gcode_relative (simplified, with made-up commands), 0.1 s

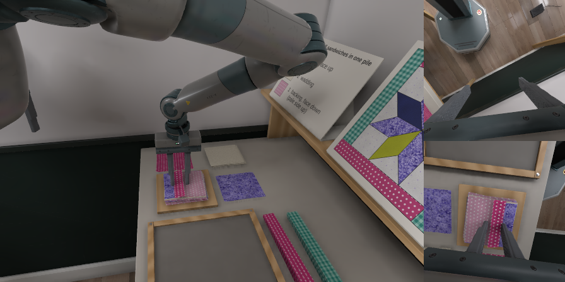R 453 -237 40, 0 2 -100, -31 95 1, 34. L 443 277 193, 0 0 -100, 0 100 0, 128. Base. Camera -222 -438 598, 85 13 -51, 15 -99 1

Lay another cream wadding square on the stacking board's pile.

T1 G91 G1 X-0.2 Y1.0 Z0.0 A0.0 B0.0 C0.0 S28.1
